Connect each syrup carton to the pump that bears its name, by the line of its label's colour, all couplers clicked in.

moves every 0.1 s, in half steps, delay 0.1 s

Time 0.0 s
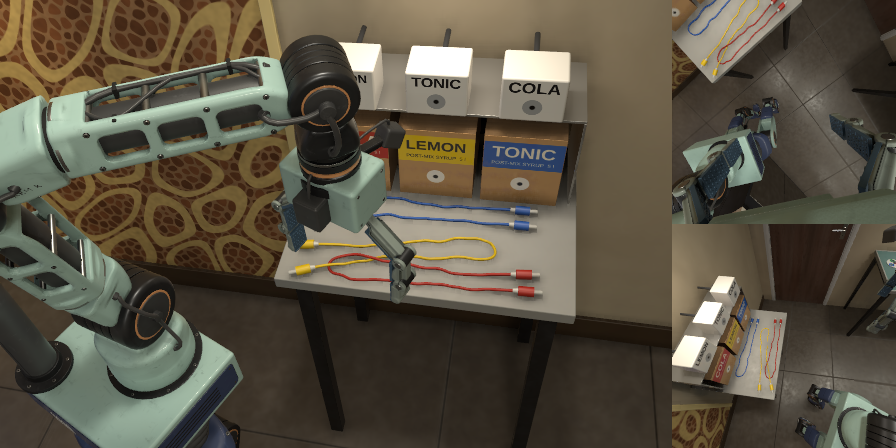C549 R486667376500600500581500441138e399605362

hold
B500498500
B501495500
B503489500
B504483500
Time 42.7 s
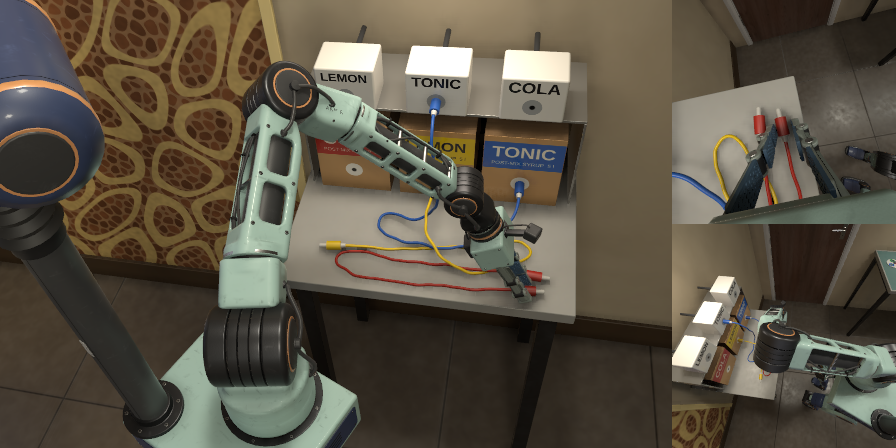C549 R562778442542590492483499402026e464660451

hold
hold
R500498500
R497482501e489494499
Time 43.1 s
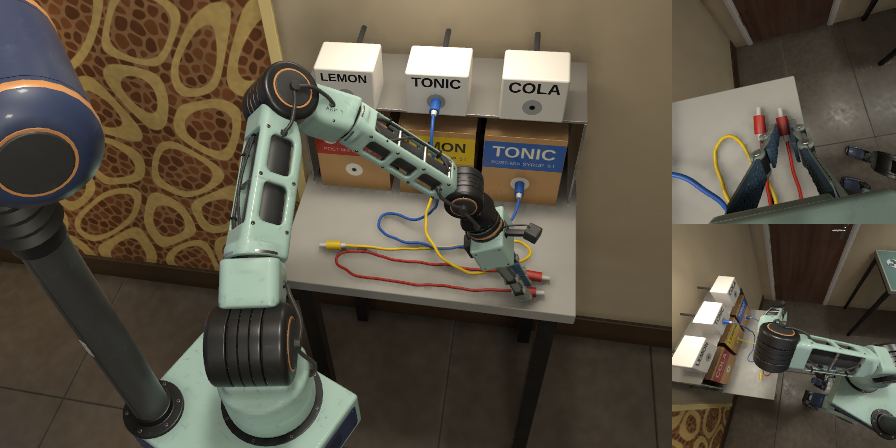C549 R562778442542590492483499402019e464660451

R494464503500498500500e480482495
R491448504500492500500e480462486
R489444503500484500500e484450479
R492456502500484500500
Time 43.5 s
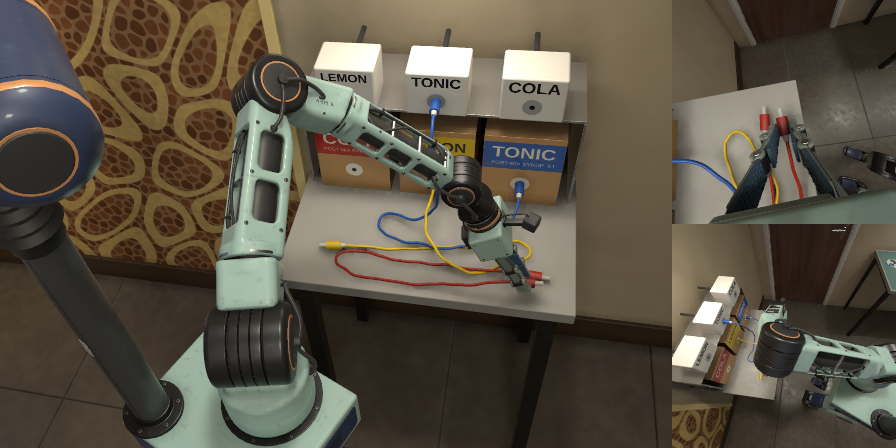C549 R560767443542590496491500400019e460652449

R494474503500488500500
R499490502
hold
hold
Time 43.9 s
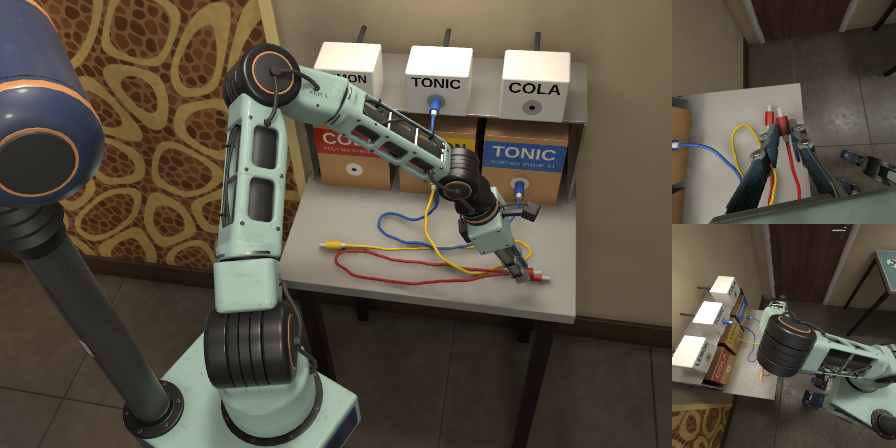C549 R559765443542590497494500400019e459649447

R484486507500492500500
R468472516500482500500
R442458525500474500500
R422452532500468500500
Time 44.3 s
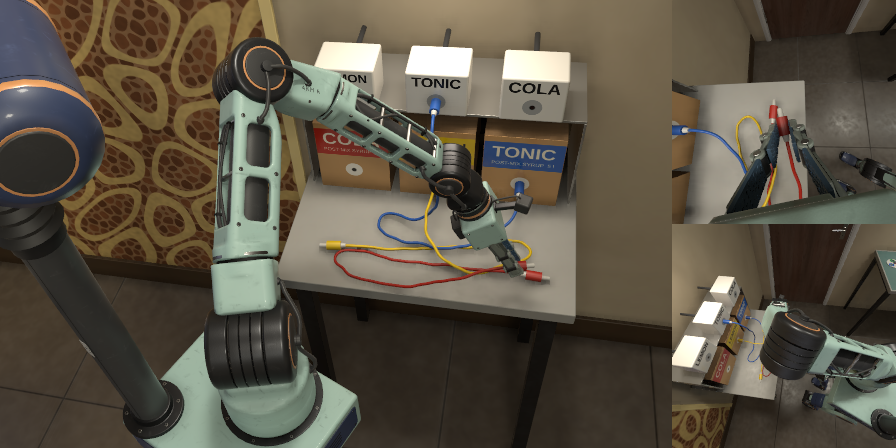C549 R551758447543590504509500400019e455640442

R408448533500464500500e438428439
R401450529499462502500e437432432
R400454530499460502500e444436429
R402460534499462502500
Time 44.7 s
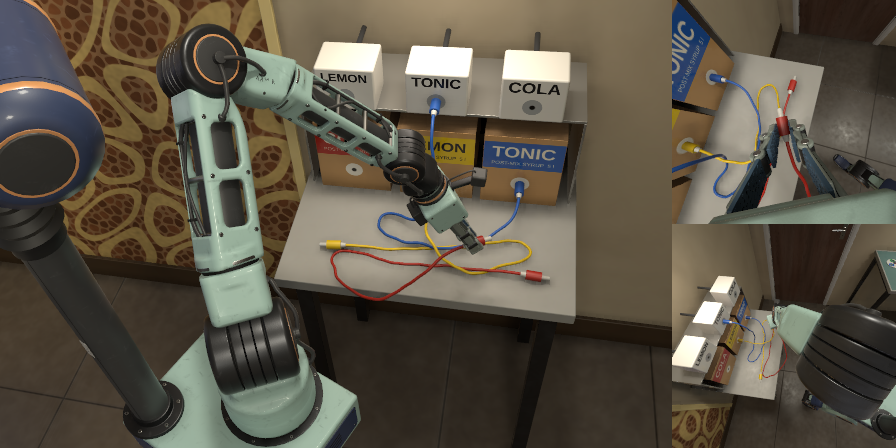C549 R532748453541590515534500406019e442625427

R405472542500462500500
R408486549500462500500
R412502558499460502500
R414514566499460502500e500490484
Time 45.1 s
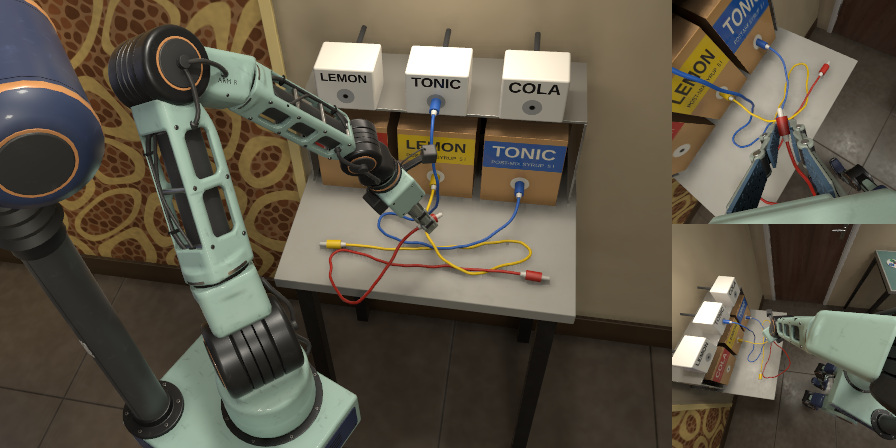C549 R512745464535590525559499420019e436617416

R420522572500460500500e513496498
R423528574502460501500e528500507
R431534576502462501500e545504519
R436540581502462501500e555512529
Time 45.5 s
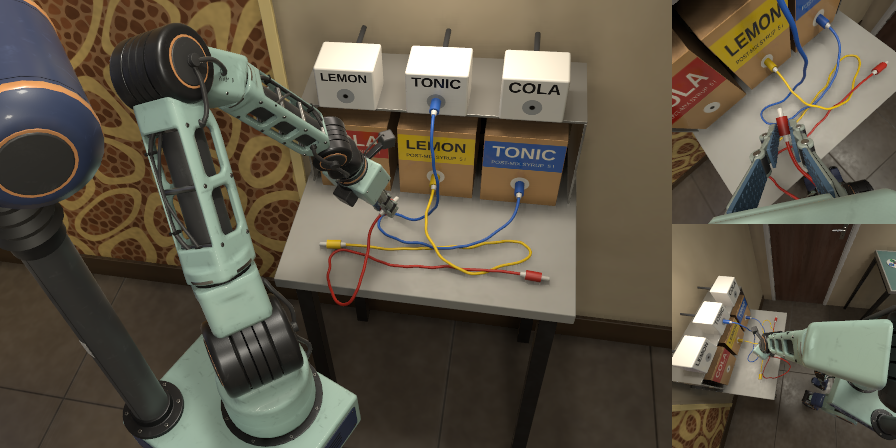C549 R494752482526590535582499443019e440618418

R441544584501460503500e560520536
R445546584501460503500e559528543
R453542582502464501500e543536545
R461538581502468501500e524540546
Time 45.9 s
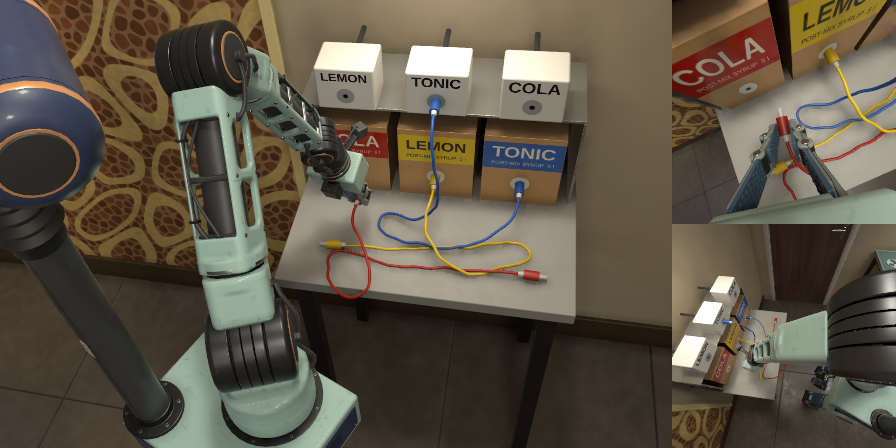C549 R484761498516590540594499465019e449624428

R478526570502478501500e504538541
R494514554502486501500e492532530
R504504537
R506502522
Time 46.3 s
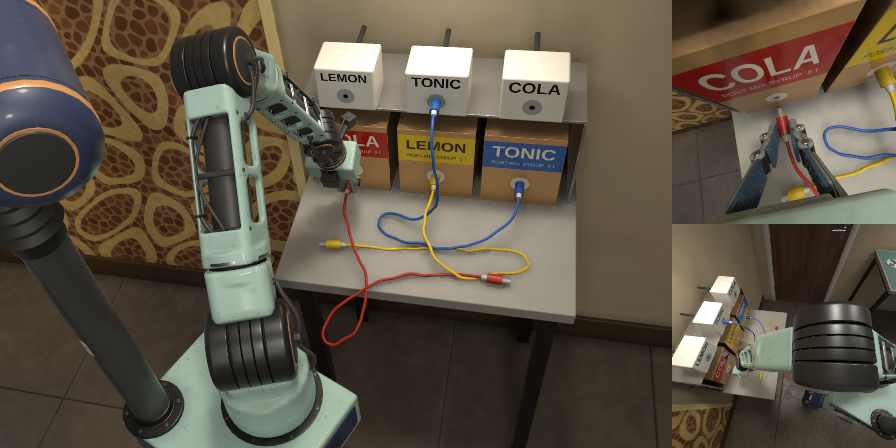C549 R482766509511590542597499477019e448632435

R503498511
hold
hold
hold
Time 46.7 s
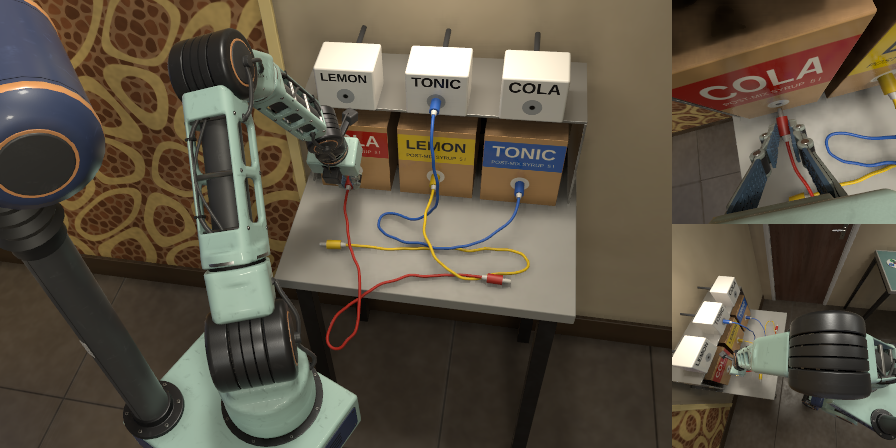C549 R482765511511590542597499477019e447632435

hold
hold
hold
R501502505497500501500
R501502510495500501500
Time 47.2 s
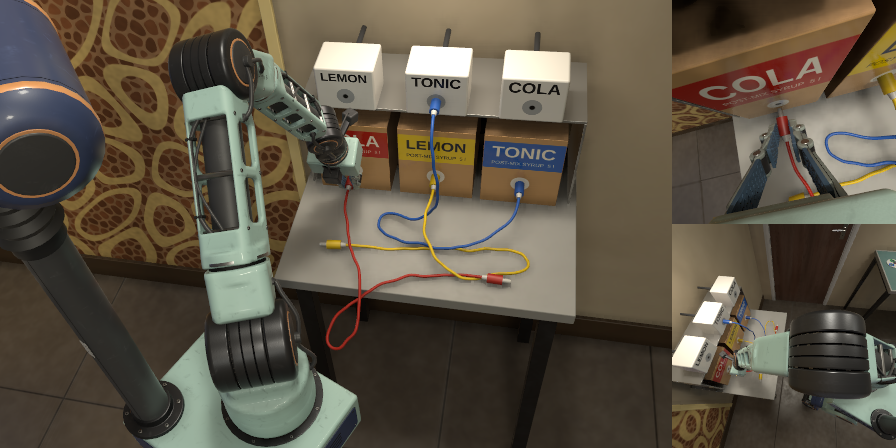C549 R482765511510590542597499477019e446633436

R499500513
R501498514
R505500515
R504502518
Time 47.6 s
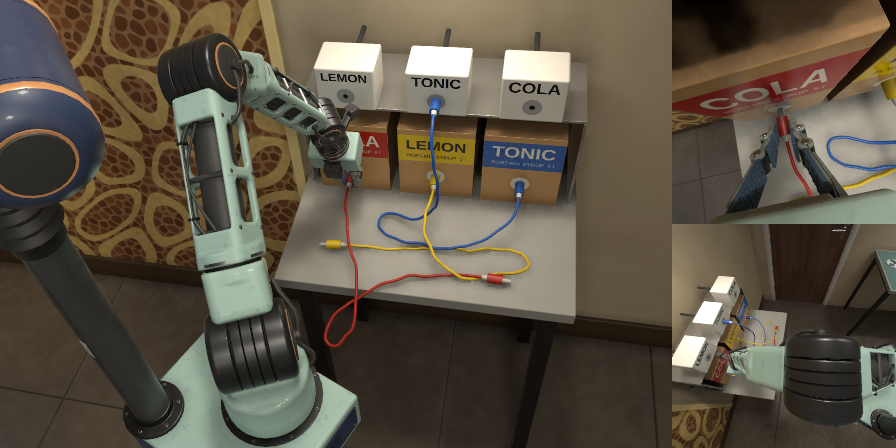C549 R483766514510591540597499477019e442636438

R503502523
R504500525
R505500524
R504496525
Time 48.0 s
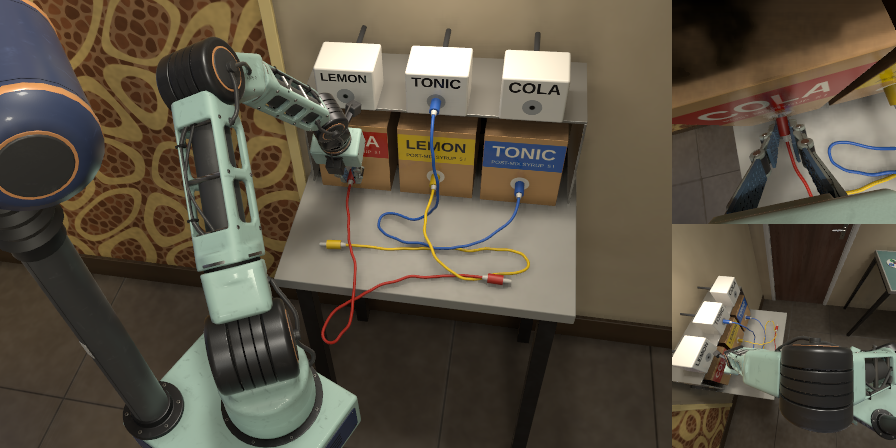C549 R483766516510592538597499477019e441639440

hold
hold
R500496509
R499496502
